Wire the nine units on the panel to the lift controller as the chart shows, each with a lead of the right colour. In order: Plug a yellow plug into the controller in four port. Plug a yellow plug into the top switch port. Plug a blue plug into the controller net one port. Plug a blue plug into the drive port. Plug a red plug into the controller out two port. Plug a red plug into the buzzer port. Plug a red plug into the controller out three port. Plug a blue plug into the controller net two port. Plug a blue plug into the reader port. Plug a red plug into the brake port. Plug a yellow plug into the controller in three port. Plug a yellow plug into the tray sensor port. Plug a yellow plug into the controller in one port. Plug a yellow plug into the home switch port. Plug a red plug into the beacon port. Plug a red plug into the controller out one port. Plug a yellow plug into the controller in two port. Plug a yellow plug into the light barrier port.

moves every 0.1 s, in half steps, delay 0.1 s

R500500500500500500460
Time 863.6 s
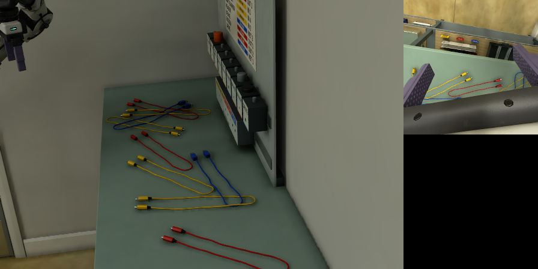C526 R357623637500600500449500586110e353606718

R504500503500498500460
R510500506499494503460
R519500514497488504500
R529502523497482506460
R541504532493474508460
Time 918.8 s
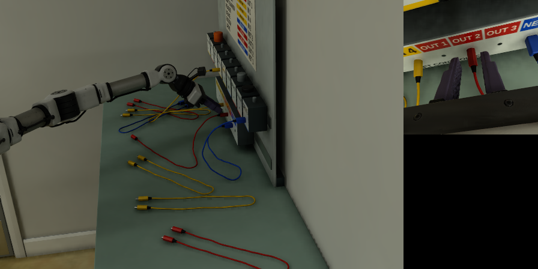C526 R498691704575565513517500401028e377660653

R445480492495472516500
R438498491492456523500
R427502493488442527500
R415502495483428528500
R408502492482420526500
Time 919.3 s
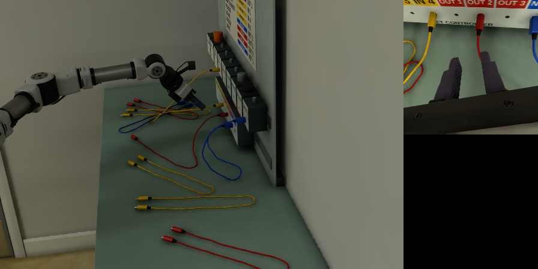C526 R479691702548581535561499420028e365646657

R405504489483416519500
R405506487486414512500
R404506488494414506500
R403504486503414501500e483472498
R402506484513414499500e487478498
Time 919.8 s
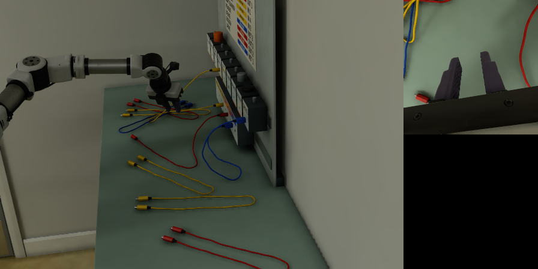C526 R455692699510585552599500483028e361635656

R403506483521414500500
R406506484527418503500
R411506484532424507500
R425512485529436511500
R444520486523450512500
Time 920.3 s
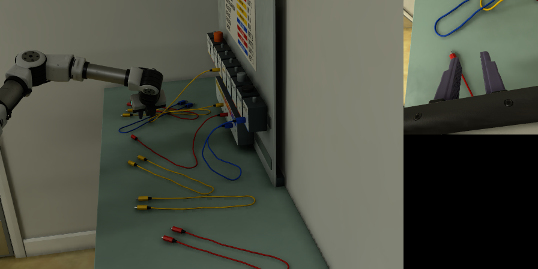C526 R434694695471571565591499541028e363632654

R462538489514466508500
R475552493507480505500
R489550497
R500536500501498502500
R503518501
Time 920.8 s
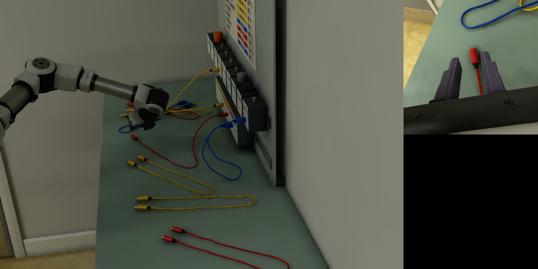C526 R429704694457564564583500556028e368638655

hold
R500500500
hold
R498502501
R492510511500498500500
R486518519
R481528527500496500500
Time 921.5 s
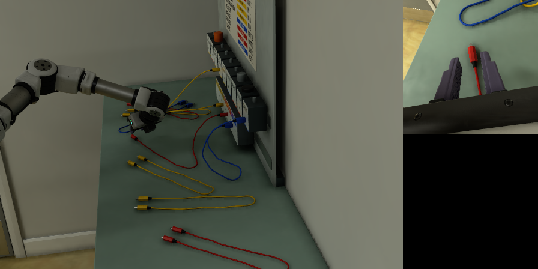C526 R427707696457564563582500557028e367640655

R482534526
R488534520
R496528514
R497522506
R499516503500500500472
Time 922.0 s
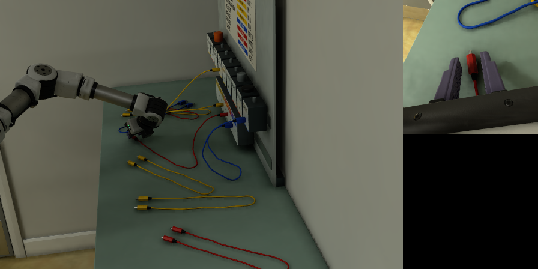C526 R425714700456564563582500558028e367644656

hold
R502502499
R502502499
hold
hold
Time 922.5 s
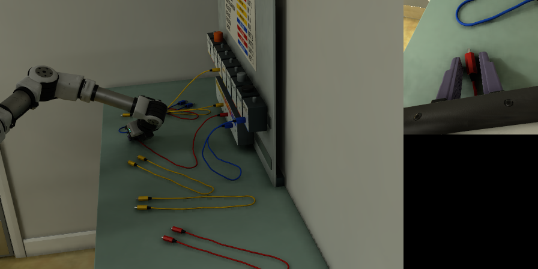C526 R425715700456564563582500558013e367644656

hold
R501496502
R501486502
R499462503
R498442501
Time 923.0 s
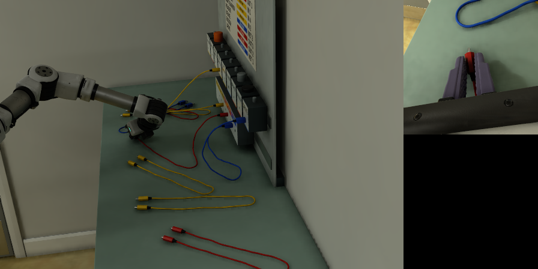C526 R425712701456564563582500558013e366643656

R497434499
R497438499
R500460500
hold
hold
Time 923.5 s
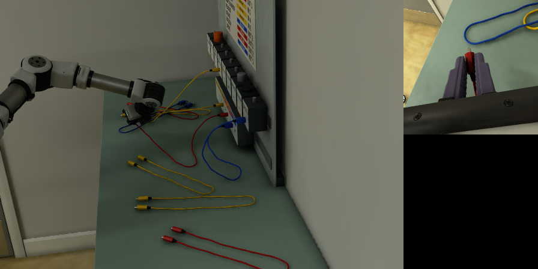C526 R425700700456564562582500558013e364636655

hold
R500492500
R502482499
R509472492500506500500
R520466487500516500500
